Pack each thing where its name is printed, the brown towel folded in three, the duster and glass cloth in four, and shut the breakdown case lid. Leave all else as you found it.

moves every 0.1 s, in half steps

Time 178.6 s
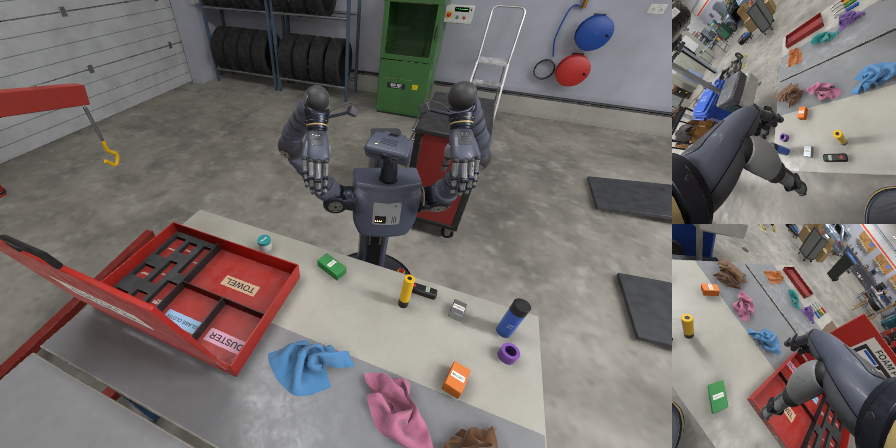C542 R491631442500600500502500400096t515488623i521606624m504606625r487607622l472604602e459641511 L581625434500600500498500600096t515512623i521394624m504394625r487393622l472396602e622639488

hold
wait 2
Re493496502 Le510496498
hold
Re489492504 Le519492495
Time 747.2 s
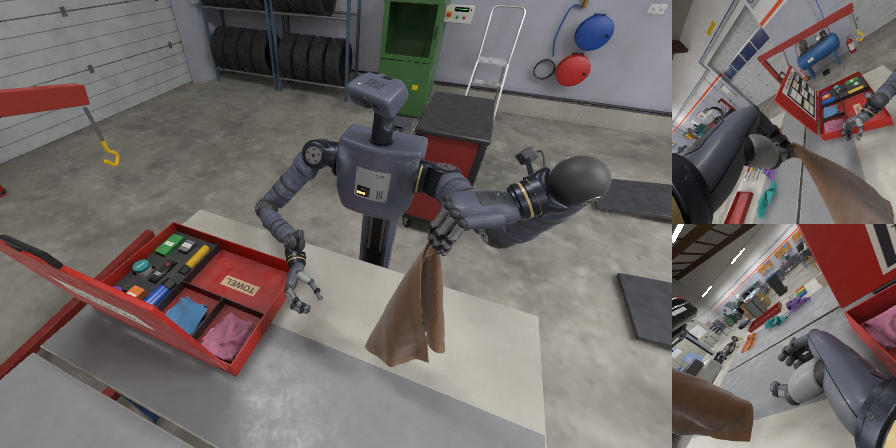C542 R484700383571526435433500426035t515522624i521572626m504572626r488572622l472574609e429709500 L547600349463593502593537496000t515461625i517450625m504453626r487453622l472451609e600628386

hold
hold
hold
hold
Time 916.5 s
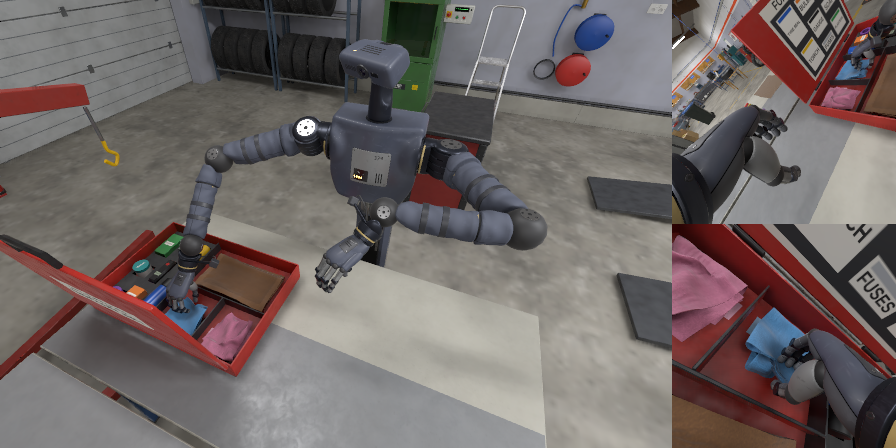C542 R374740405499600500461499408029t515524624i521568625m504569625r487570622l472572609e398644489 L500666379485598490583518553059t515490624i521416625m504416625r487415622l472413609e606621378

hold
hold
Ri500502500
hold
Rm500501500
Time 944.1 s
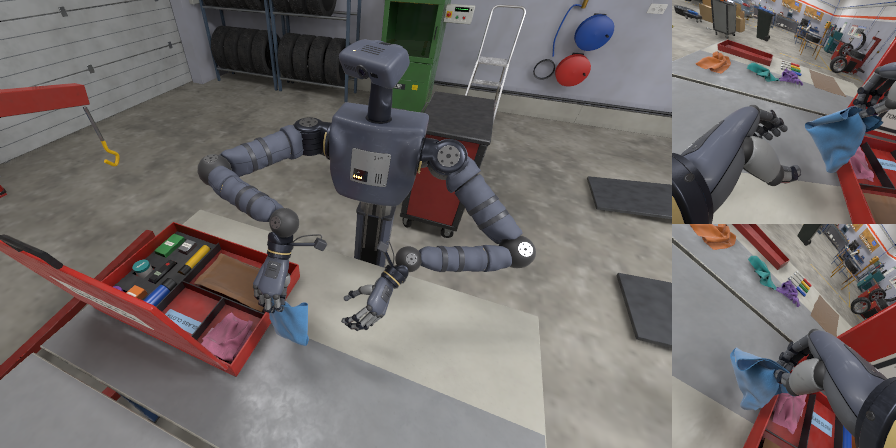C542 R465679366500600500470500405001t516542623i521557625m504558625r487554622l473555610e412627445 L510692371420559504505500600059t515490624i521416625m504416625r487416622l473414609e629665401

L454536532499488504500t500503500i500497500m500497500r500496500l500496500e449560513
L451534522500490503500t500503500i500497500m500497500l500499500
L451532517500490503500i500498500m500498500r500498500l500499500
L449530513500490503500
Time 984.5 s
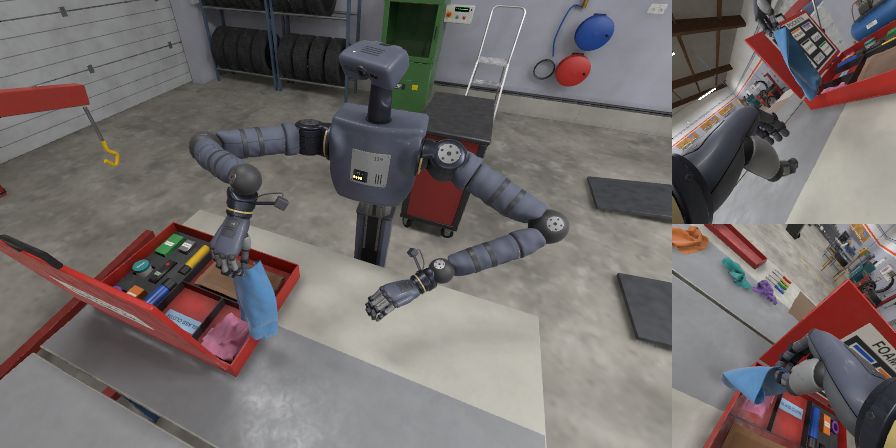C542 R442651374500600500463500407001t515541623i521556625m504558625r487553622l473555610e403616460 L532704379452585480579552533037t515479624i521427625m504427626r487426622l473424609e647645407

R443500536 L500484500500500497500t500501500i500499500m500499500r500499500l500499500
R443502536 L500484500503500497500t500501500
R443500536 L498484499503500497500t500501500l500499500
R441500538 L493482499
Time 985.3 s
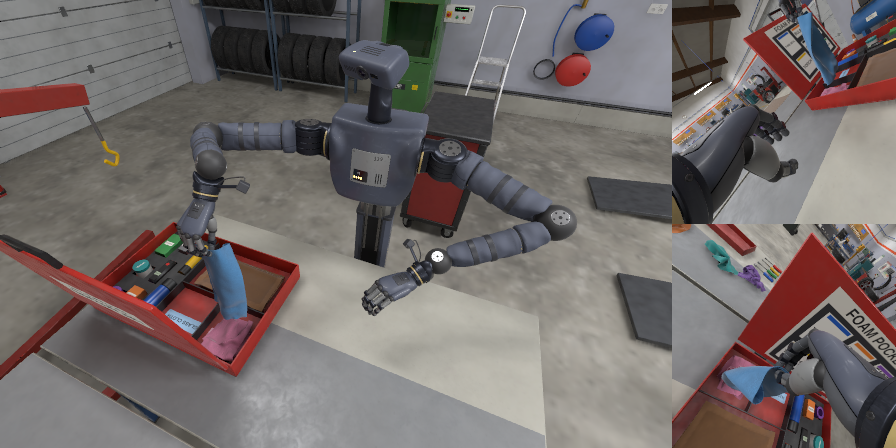C542 R416652390500600500463500407001t515541623i521556625m504558625r487553622l473555610e396620485 L529696379457588482581547536039t515480624i521426625m504426626r487426622l473423609e644636401

R441500538e496498559 L478478498502496494500
R441500538 L477478500502498494500
R443502536 L479478501502498494500
R444500534 L479476501502496494500
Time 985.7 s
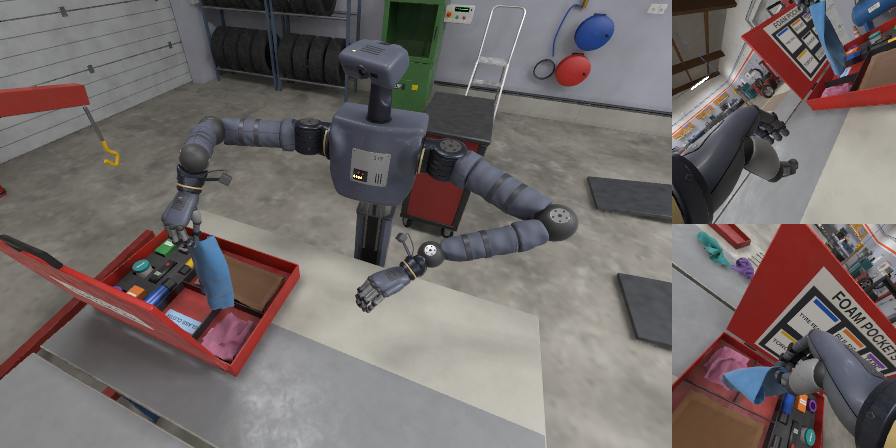C542 R404652398500600500463500407001t515541623i521556625m504558625r487553622l473555610e396621497 L524691379461591482582543538039t515480624i521426625m504426626r487426622l473423609e639631395

R444502534 L479476501505496494500e470468473
R448504533 L479478501505498494500e467466474
R452504531 L477476500502498494500
R459506526 L477476500502496494500
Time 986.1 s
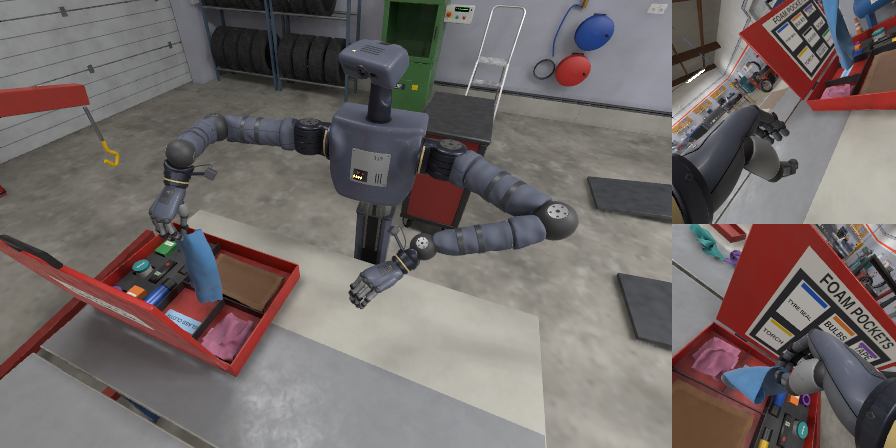C542 R394653405500600500463500407001t515541623i521556625m504558625r487553622l473555610e397622506 L520687379465592484583538541039t515480624i521426625m504426626r487426622l473423609e633625390

R461510523 L479478501502496494500
R466512519 L479478501502496494500
R472514516 L477478500504496495500
R475516515 L477476500504498495500
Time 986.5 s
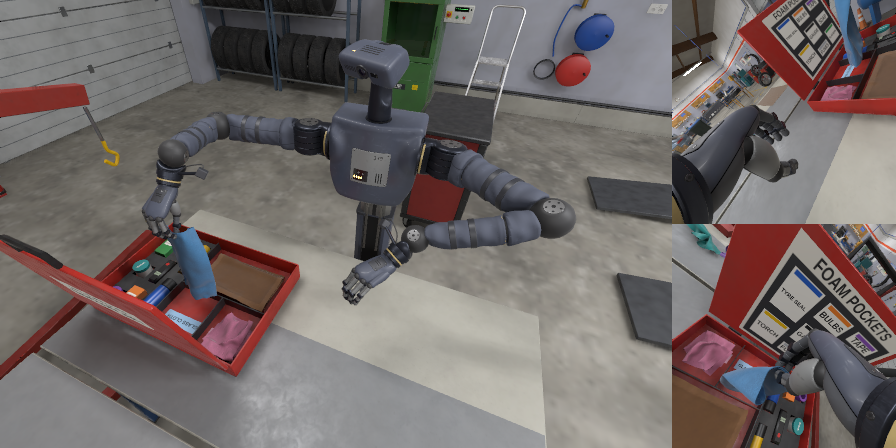C542 R385656409500600500463500407001t515541623i521556625m504558625r487553622l473555610e398622510 L515682379470594486583533545039t515480624i521426625m504426626r487426622l473423609e626619386

R476516514 L478476498502498494500
R480516512 L480478499502496494500
R481518511 L479478501502496494500
R487520507 L477476500502498494500e465462490
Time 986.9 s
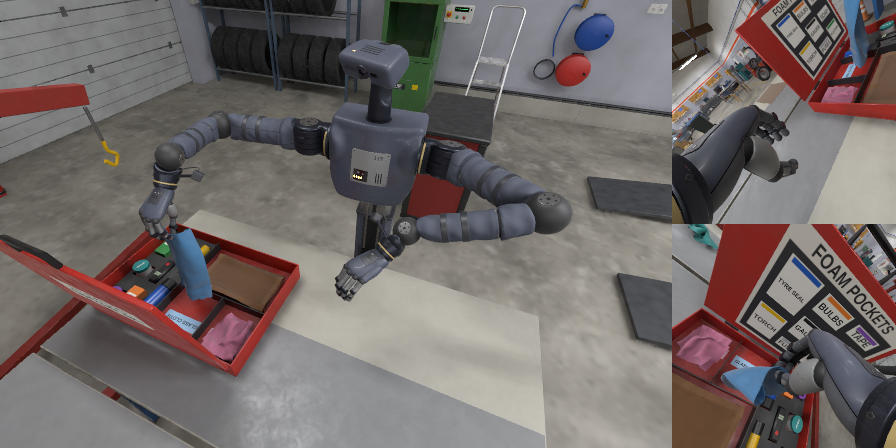C542 R381660412500600500463500407001t515541623i521556625m504558625r487553622l473555610e398623513 L510677379475596487584528547039t515480624i521426625m504426626r487426622l473423609e619613383

R491522505 L477476500502498494500
R495524503 L477478500505496494500
R499526502 L479478501505496494500
R500524500 L478476498502496494500
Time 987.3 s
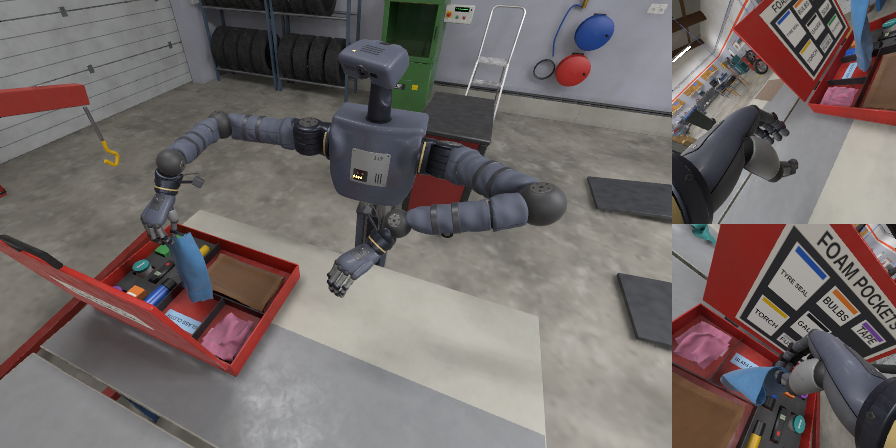C542 R380665412500600500463500407001t515541623i521556625m504558625r487553622l473555610e398623514 L505672379480597489583523550039t515480624i521426625m504426626r487426622l473423609e612605382

R502524501 L478476498502496494500
R502522501 L480480499
R500520500 L482482501503498497500
R500516500498500499500 L486484501501498496500
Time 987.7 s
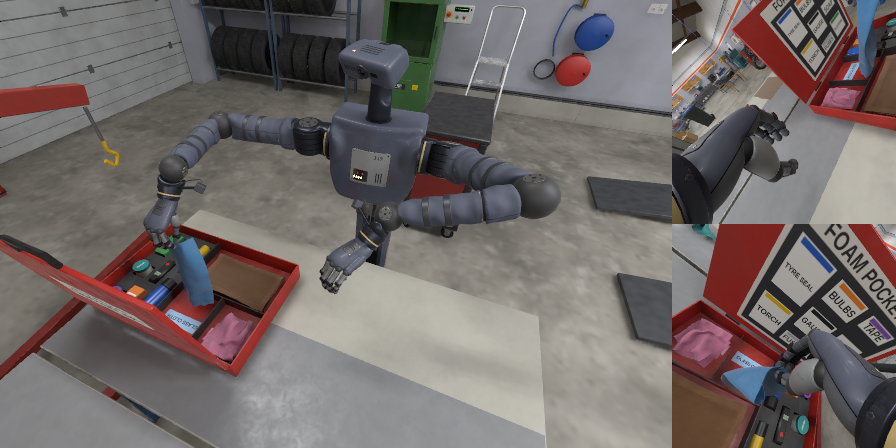C542 R380670412500600500463500407001t515541623i521556625m504558625r487553622l473555610e399624515 L501668379483598490583519552039t515480624i521426625m504426626r487426622l473423609e606600381

R500512500 L489486501501498496500
R499508502 L493492499
R500504500 L496494499
Le496490502
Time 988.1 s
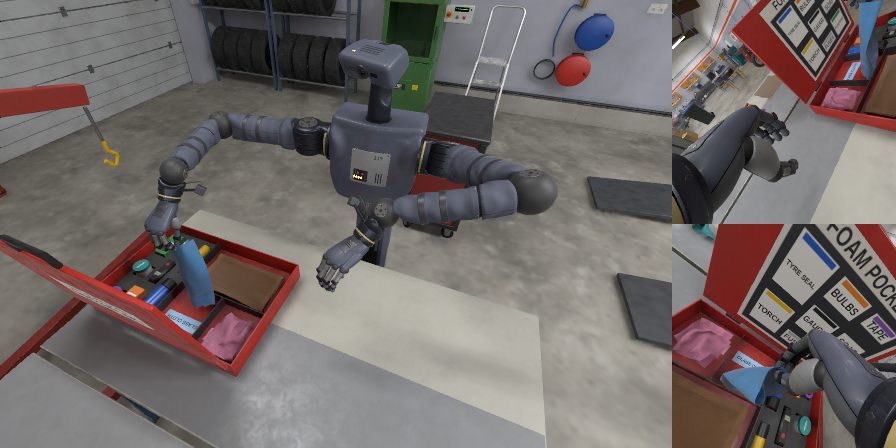C542 R380671412500600500463500407001t515541623i521556625m504558625r487553622l473555610e399624515 L500666379485598491583518553039t515480624i521426625m504426626r487426622l473423609e603598381

hold
R502500501
hold
hold
hold
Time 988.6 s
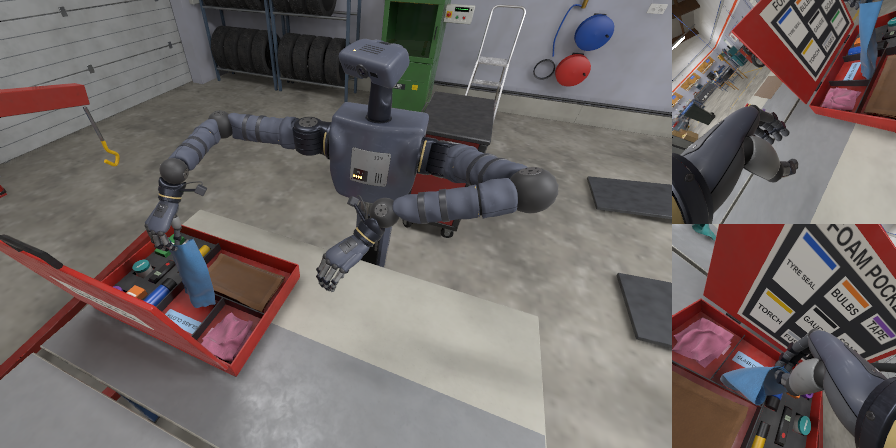C542 R380672413500600500463500407001t515541623i521556625m504558625r487553622l473555610e399623515 L500666379485598490583518553039t515480624i521426625m504426626r487426622l473423609e603596381

hold
hold
R500500500
hold
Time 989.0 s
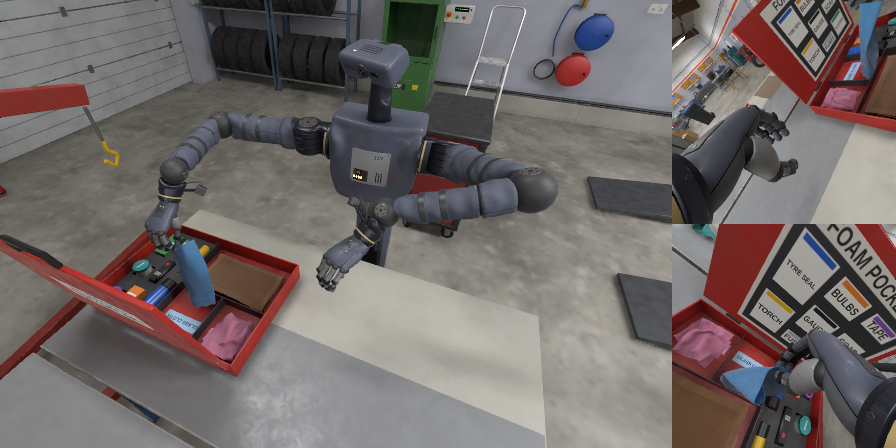C542 R380672412500600500463500407001t515541623i521556625m504558625r487553622l473555610e399623515 L500666379485598490583518553039t515480624i521426625m504426626r487426622l473423609e603596381

hold
hold
hold
hold
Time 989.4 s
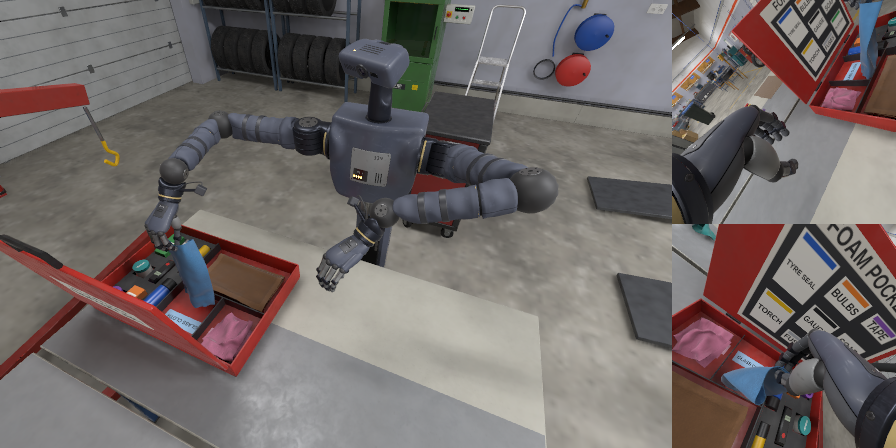C542 R380672412500600500463500407001t515541623i521556625m504558625r487553622l473555610e399623515 L500666379485598490583518553039t515480624i521426625m504426626r487426622l473423609e603596381

hold
hold
R502494501
R500490503
R501482506
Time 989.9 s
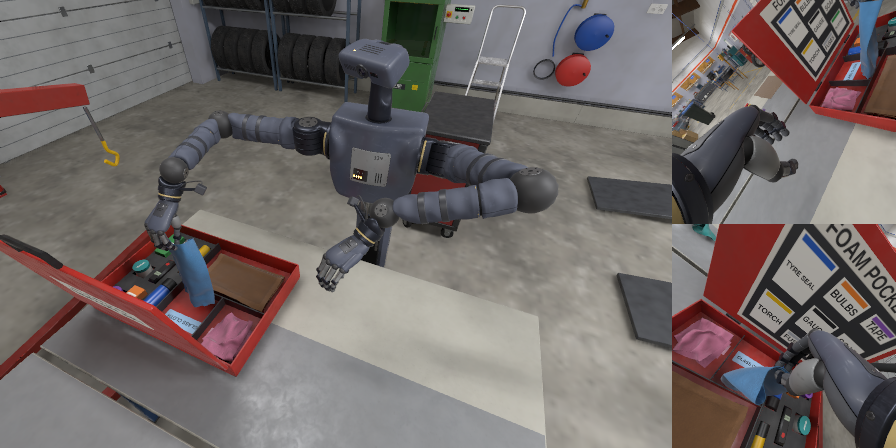C542 R380671413500600500463500407001t515541623i521556625m504558625r487553622l473555610e399623515 L500666378485598490583518553039t515480624i521426625m504426626r487426622l473423609e603596381

R501476508
R501470508502500501500
R502470510
R506476512
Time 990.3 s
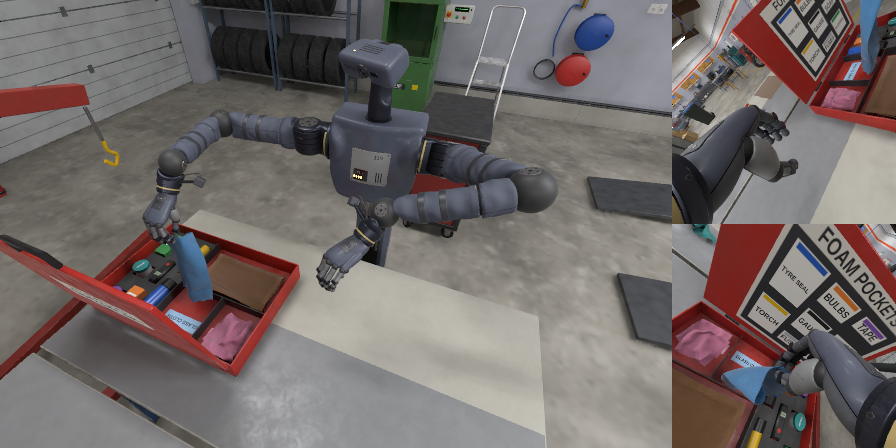C542 R380665415500600500463500407001t515541623i521556625m504558625r487553622l473555610e399623516 L500666379485598490583518553039t515480624i521426625m504426626r487426622l473423609e603596381

R505482517
R507488523
R509494528
R510498529
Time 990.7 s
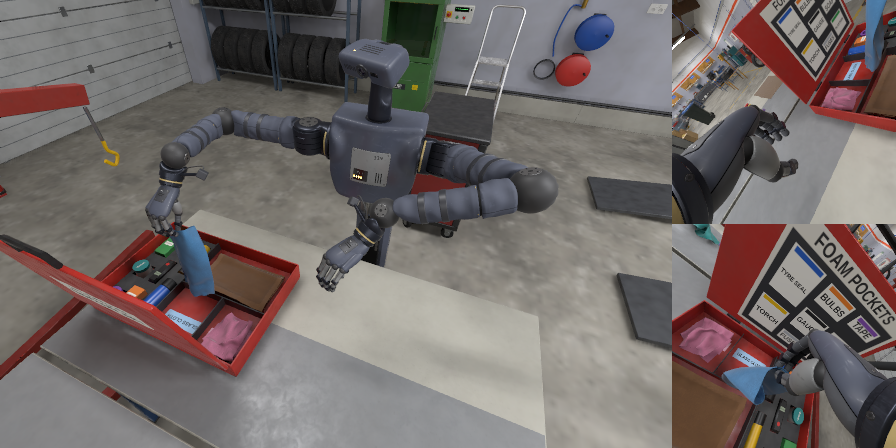C542 R382662419500600500463500407001t515541623i521556625m504558625r487553622l473555610e400623521 L500666378485598491583518553039t515480624i521426625m504426626r487426622l473423609e603596381

R512500530
R512500530
R511498527e510504529
R510500526e510506526
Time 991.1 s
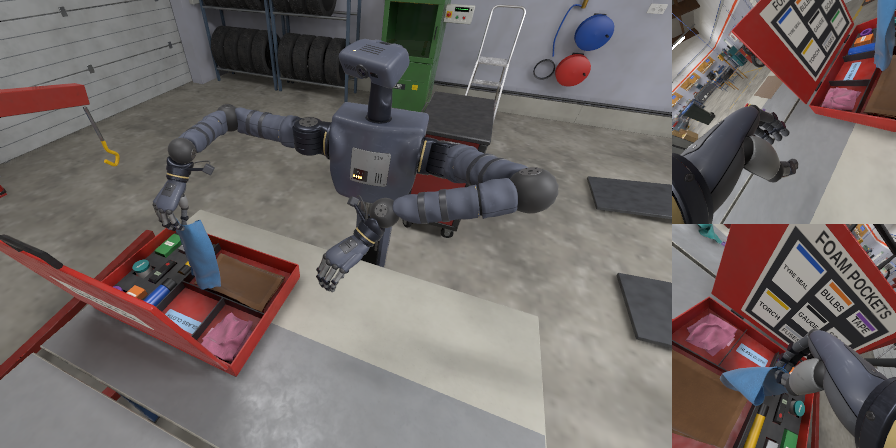C542 R384662426500600500463500407001t515541623i521556625m504558625r487553622l473555610e403623527 L500666379485598491583518553039t515480624i521426625m504426626r487426622l473423609e603596382

R507502523e510504523
R504508514e504500514
R500512503e500500503 L500500500
R497516495e498502496
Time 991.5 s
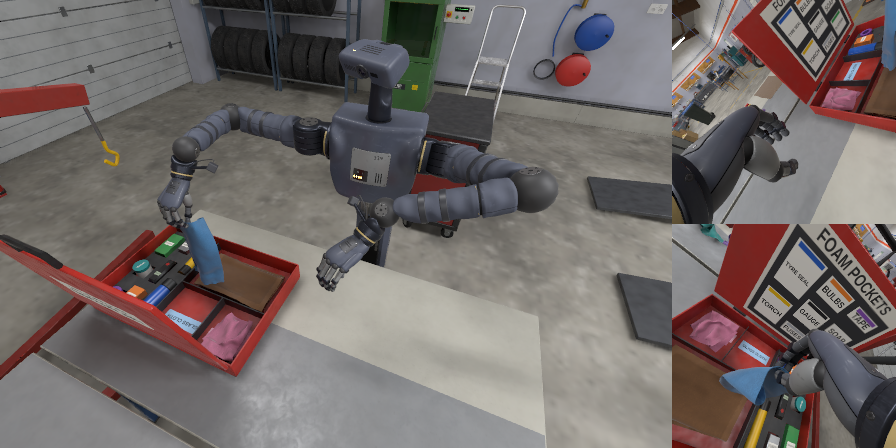C542 R385664429500600500463500407001t515541623i521556625m504558625r487553622l473555610e404623530 L500666379485598490583518553039t515480624i521426625m504426626r487426622l473423609e603596382

R496518489
R496516486
R493516484
R491514482
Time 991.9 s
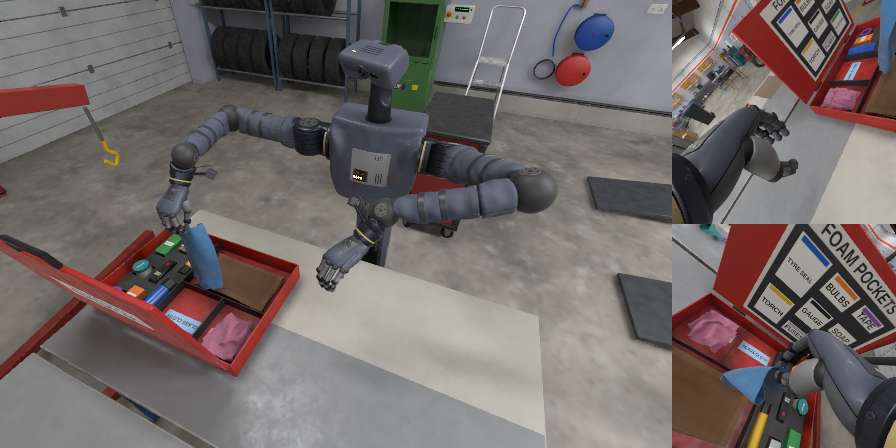C542 R384667426500600501463500407001t515541623i521556625m504558625r487553622l473555610e403623528 L500666379485598490583518553039t515480624i521426625m504426626r487426622l473423609e603597382

R491512480
R491512480
R492514478
R491514480
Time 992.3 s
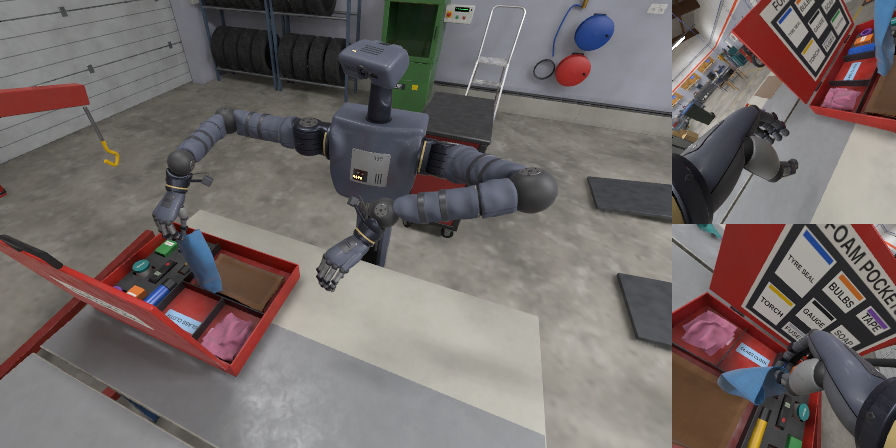C542 R382670422500600501463501407001t515541623i521556625m504558625r487553622l473555610e401623523 L500666379485598490583518553039t515480624i521426625m504426626r487426622l473423609e603597382

R492512478
R491512480
R491512480
R491512480
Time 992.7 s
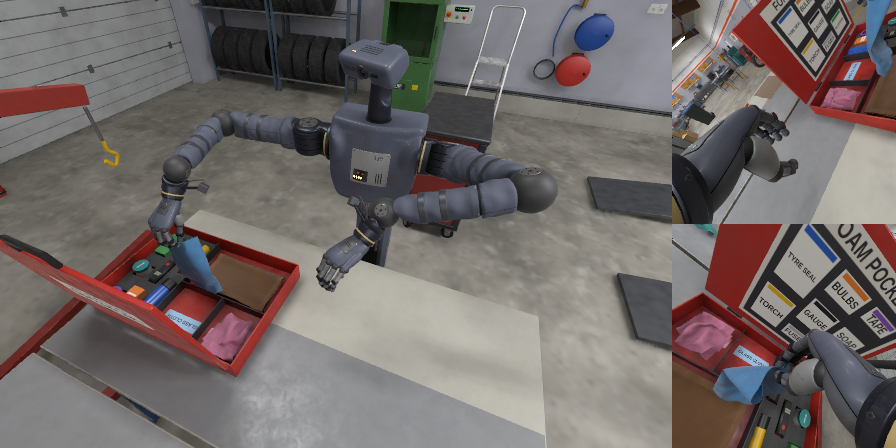C542 R380673417500600501463500407001t515541623i521556625m504558625r487553622l473555610e400624519 L500666379485598490583518553039t515480624i521426625m504426626r487426622l473423609e603597382

R492512478
R492512478
R492512478
R492510478
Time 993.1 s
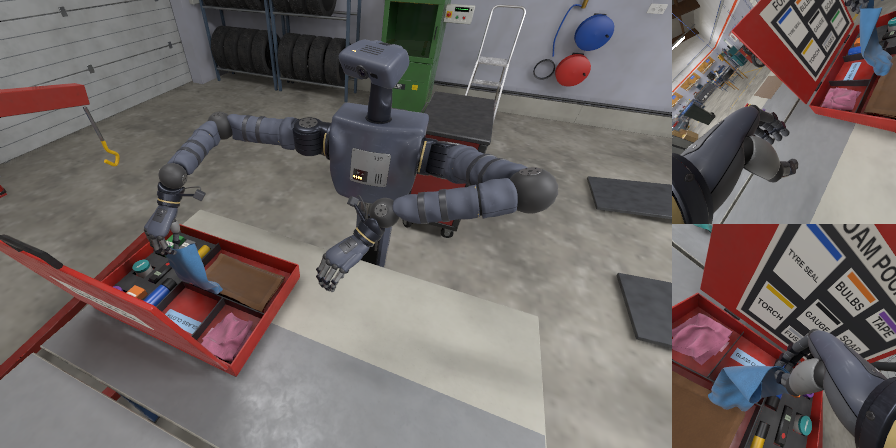C542 R377676412500600501463501407001t515541623i521556625m504558625r487553622l473555610e398624514 L500666379485598490583518553039t515480624i521426625m504426626r487426622l473423609e603597382

R489510478
R489512478
R492512478
R492510478
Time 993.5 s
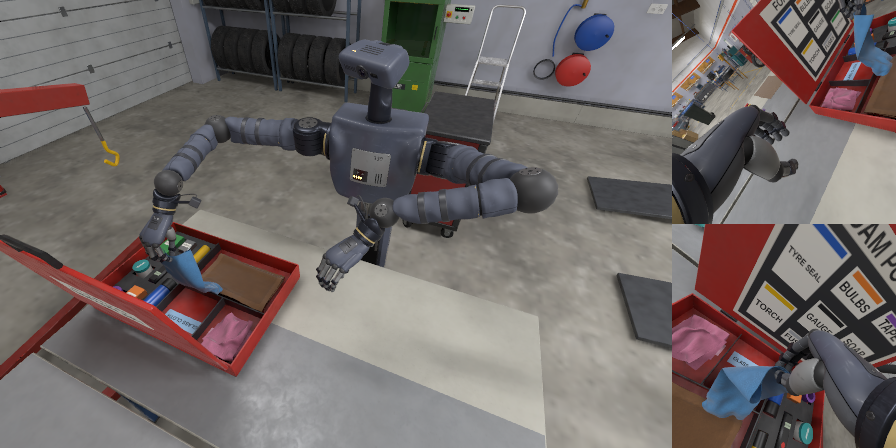C542 R376678408500600501463501407001t515541623i521556625m504558625r487553622l473555610e397625508 L500666379485598490583518553039t515480624i521426625m504426626r487426622l473423609e603597382

R491510480
R491512480
R494514479
R492516481
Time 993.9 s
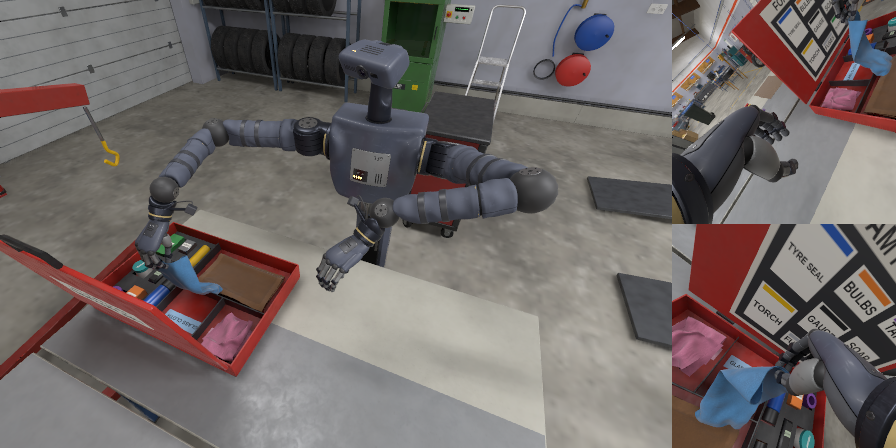C542 R373681403500600500463500407001t515541623i521556625m504558625r487553622l473555610e396626503 L500666379485598490583518553039t515480624i521426625m504426626r487426622l473423609e603597382

R491518482
R492516481
R492516481e498498477
R492516481
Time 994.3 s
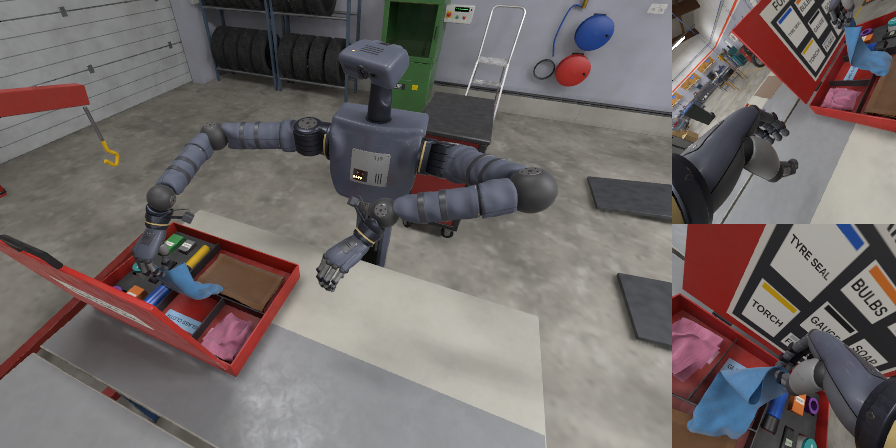C542 R371685399500600501463501407001t515541623i521556625m504558625r487553622l473555610e396626499 L500666379485598490583518553039t515480624i521426625m504426626r487426622l473423609e603596382

R492514481
R492516481
R492516481
R492516481
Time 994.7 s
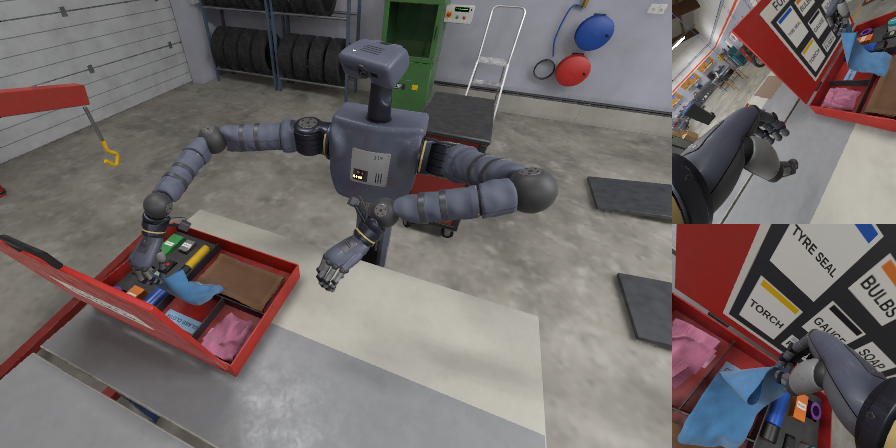C542 R370688395500600501463501407001t515541623i521556625m504558625r487553622l473555610e396627493 L500666379485598490583518553039t515480624i521426625m504426626r487426622l473423609e603596381

R493514484
R494510488
R498506493
R500502497
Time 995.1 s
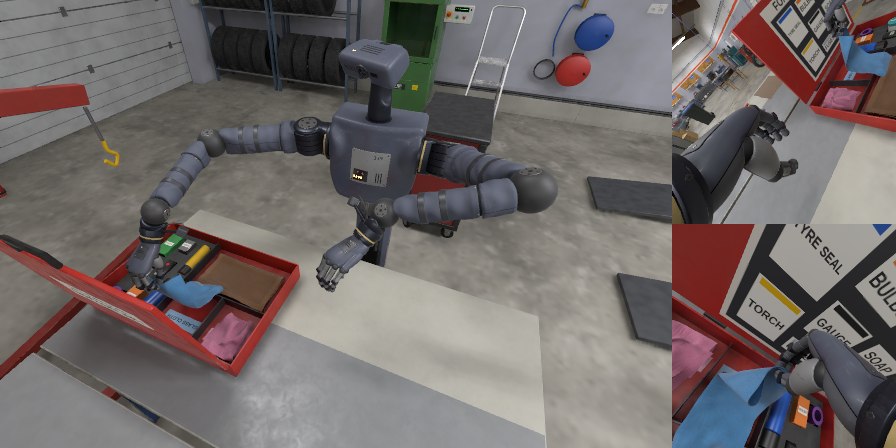C542 R368691391500600501463500407001t515541623i521556625m504558625r487553622l473555610e396628490 L500666378485598490583518553039t515480624i521426625m504426626r487426622l473423609e603596381

hold
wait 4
R500500497
R498502493
R496504489
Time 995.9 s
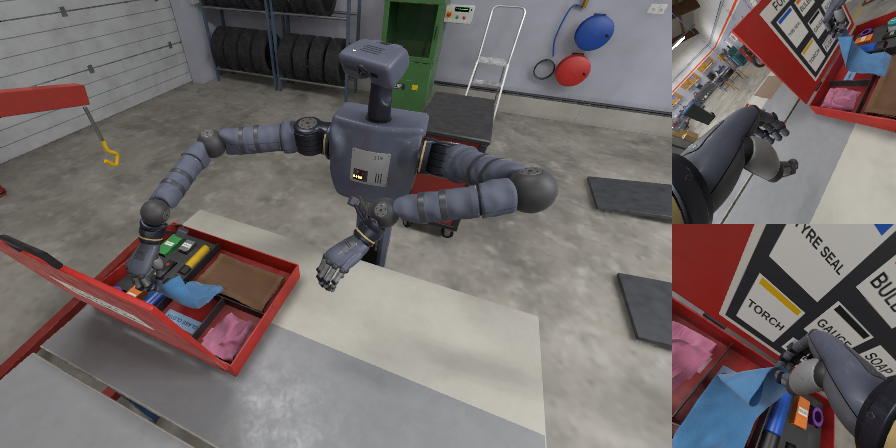C542 R368692391500600500463500407001t515541623i521556625m504558625r487553622l473555610e396629489 L500666379485598490583518553039t515480624i521426625m504426626r487426622l473423609e603596381

R496504486
R495504483
R495506481
R494506482
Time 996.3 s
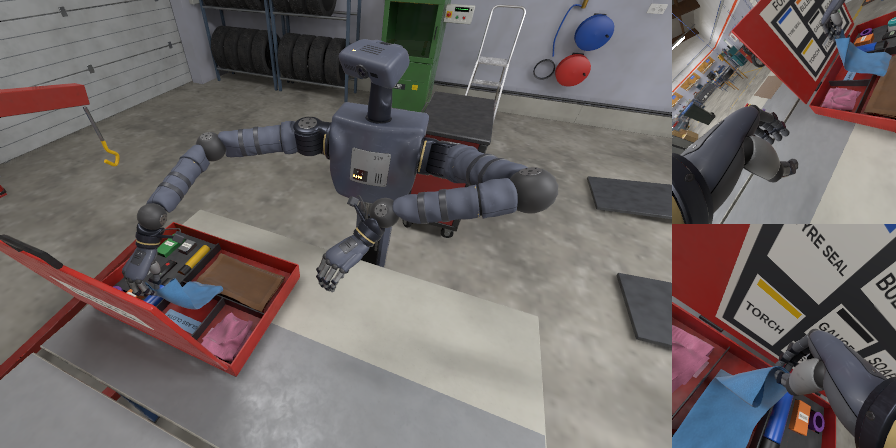C542 R367693387500600500463500407001t515541623i521556625m504558625r487553622l473555610e397630485 L500666379485598490583518553039t515480624i521426625m504426626r487426622l473423609e603596381

R494506482497498500500
R494506485
R496508486500500500500
R496508486
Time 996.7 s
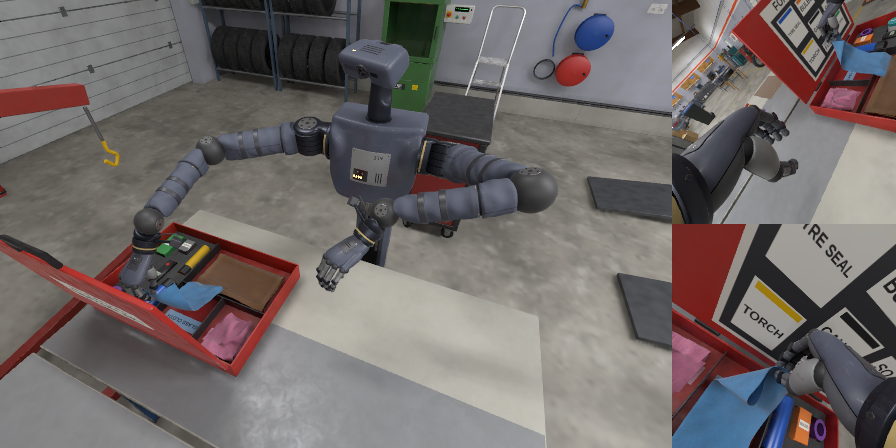C542 R366694384500600500464500407001t515541623i521556625m504558625r487553622l473555610e397631481 L500666379485598490583518553039t515480624i521426625m504426626r487426622l473423609e603596381

R494510488
R496510489
R496510489
R496508489
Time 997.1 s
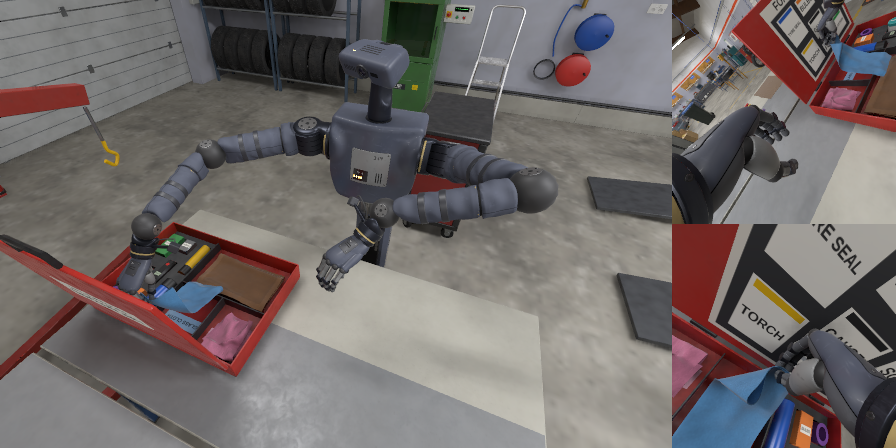C542 R365696381500600500463500407001t515541623i521556625m504558625r487553622l473555610e398632478 L500666378485598490583518553039t515480624i521426625m504426626r487426622l473423609e603596381

R498508490
R498506493
R498504496
hold
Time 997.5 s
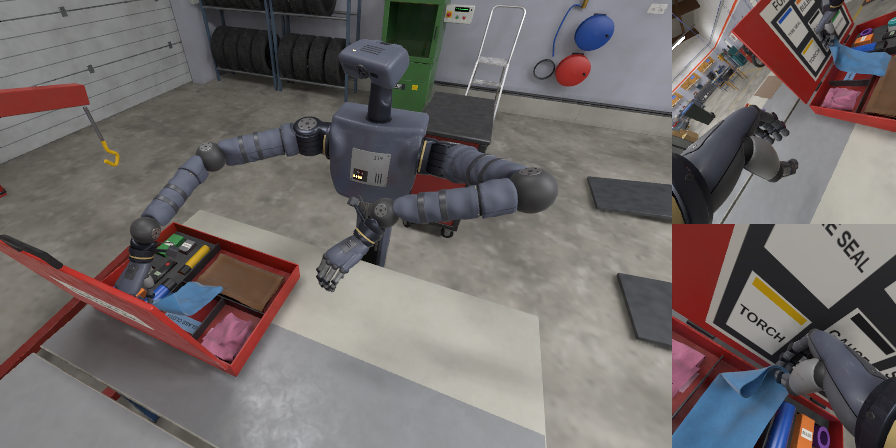C542 R364698379500600500463500407001t516541623i521556625m504558625r487553622l473555610e399633475 L500666378485598490583518553039t515480624i521426625m504426626r487426622l473423609e603596381

hold
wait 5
R500498500
R500496500
R501492498497500500500
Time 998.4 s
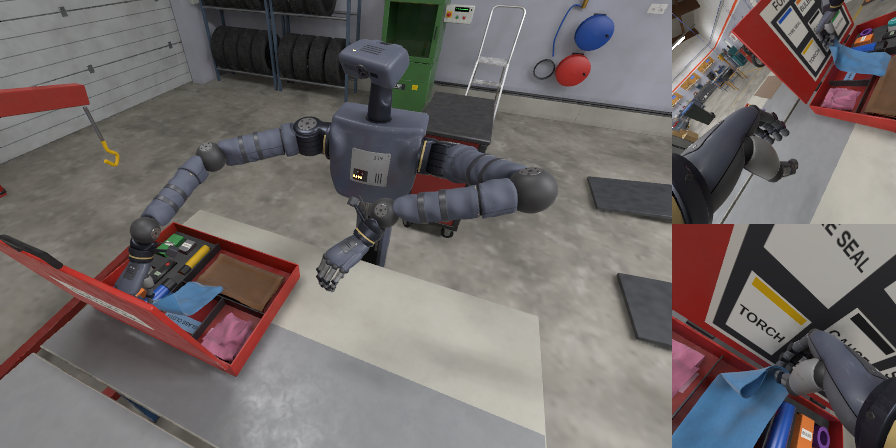C542 R364698379500600500463500407001t516541623i521556625m504558625r487553622l473555610e399633475 L500666379485598490583518553039t515480624i521426625m504426626r487426622l473423609e603596381

R501488498496500502500
R501488498496500502500
R500488497496500502500
R500488497496500502500
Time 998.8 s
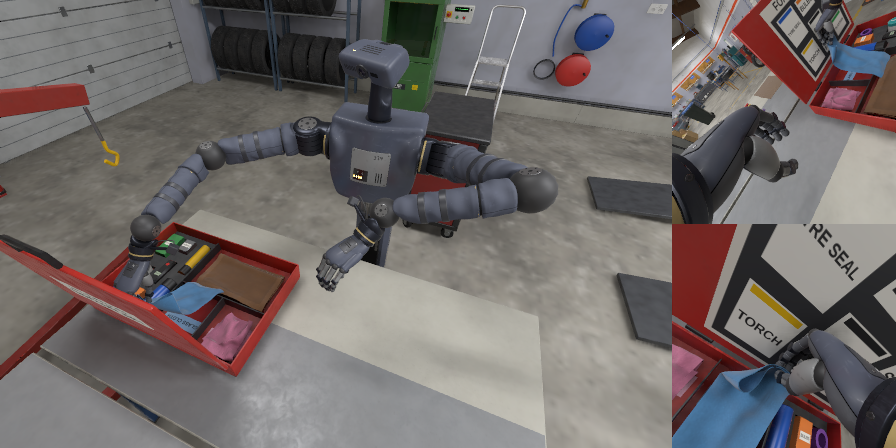C542 R364696379499600497463496407001t516541623i521556625m504558625r487553622l473555610e398633477 L500666379485598490583518553039t515480624i521426625m504426626r487426622l473423609e603596381

R500486497
R500486500496500502500e496488505
R500486500
R500488500496500502500
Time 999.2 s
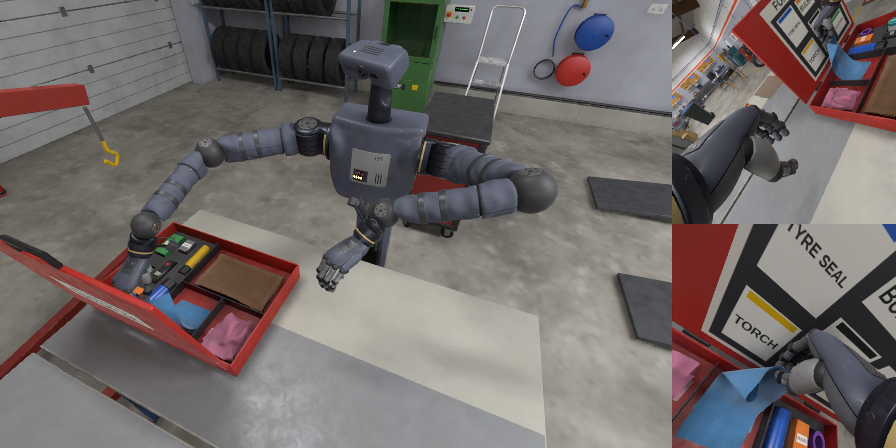C542 R364693378498600494463494407001t515541623i521556625m504558625r487553622l473555610e398631478 L500666379485598491583518553039t515480624i521426625m504426626r487426622l473423609e603597382

R501490498
R501492498
R501494498497500500500
hold
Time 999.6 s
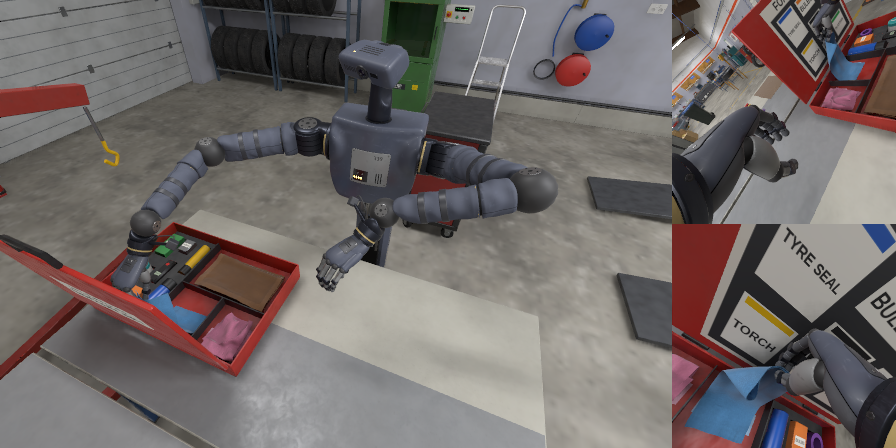C542 R364691378497600492464491407001t516541623i521556625m504558625r487553622l473555610e398630479 L500666378485598490583518553039t515480624i521426625m504426626r487426622l473423609e603597382

hold
hold
R500500500
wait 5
R499502502
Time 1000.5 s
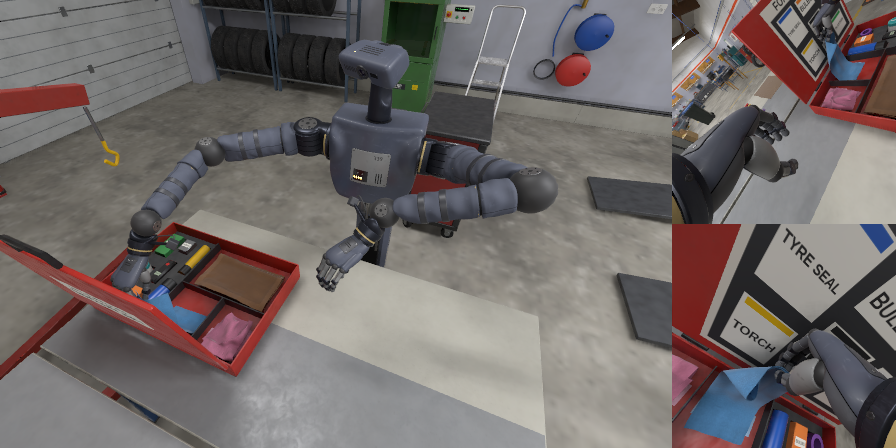C542 R364691378497600492464491407001t516541623i521556625m504558625r487553622l473555610e398630479 L500666379485598490583518553039t515480624i521426625m504426626r487426622l473423609e603597382

R499506502503502500500
R499514504
R499520504503500500500
R498524506503500500500
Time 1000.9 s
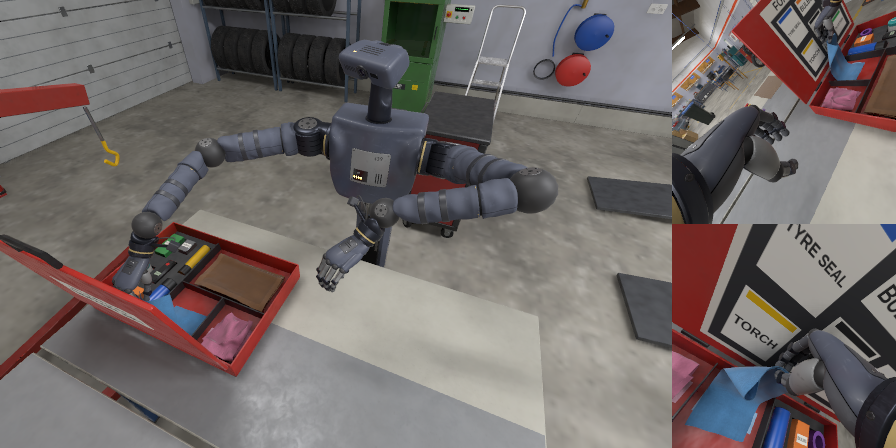C542 R364694379497600494463493407001t515541623i521556625m504558625r487553622l473555610e398631478 L500666379485598490583518553039t515480624i521426625m504426626r487426622l473423609e603597382

R498524506501502498500
R498526506504502498500
R499526504
R499524504503500500500
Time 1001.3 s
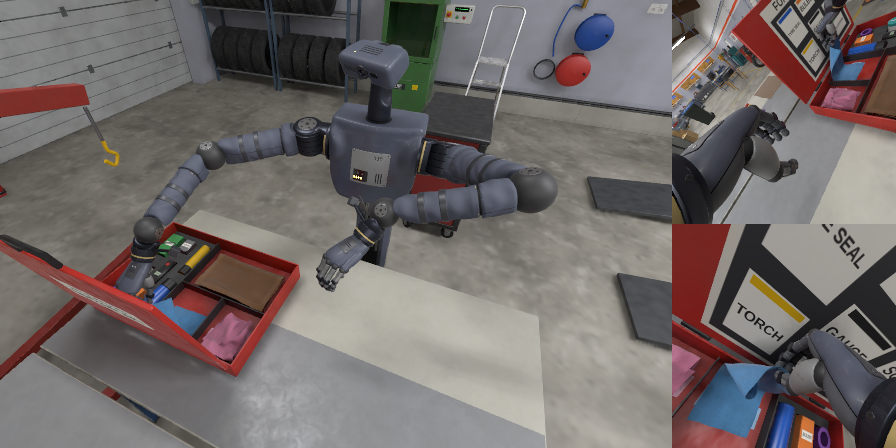C542 R363699380498600496462495408001t515541623i521556625m504558625r487553622l473555610e398633477 L500666379485598490583518553039t515480624i521426625m504426626r487426622l473423609e603597382

R499524507503502500500
R500524510
R498524512503500500500
R500522513504500498500
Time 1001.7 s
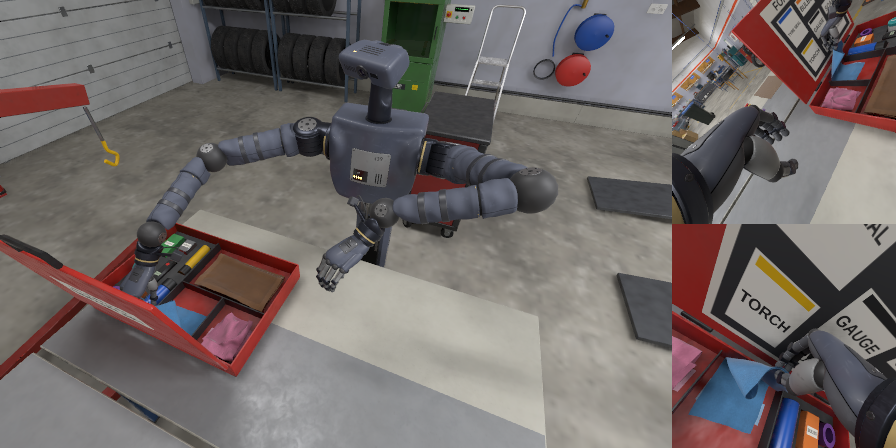C542 R363705382498600498461497408001t515541623i521556625m504558625r487553622l473555610e398635477 L500666379485598490583518553039t515480624i521426625m504426626r487426622l473423609e603597382

R503522513
R501522514501500498500
R501522514
R501522514503500500500
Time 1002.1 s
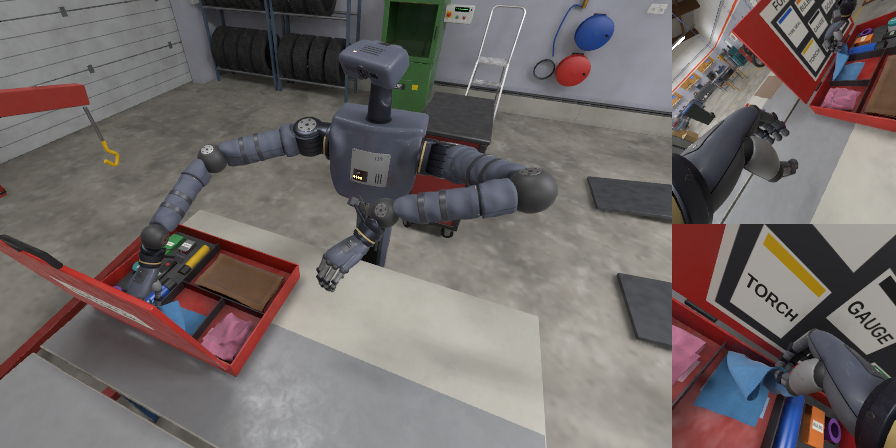C542 R363710385500600499461499408001t515541623i521556625m504558625r487553622l473555610e398636478 L500666379485598490583518553039t515480624i521426625m504426626r487426622l473423609e603597382

R503520515
R505520517504500498500
R506520518
R507518516
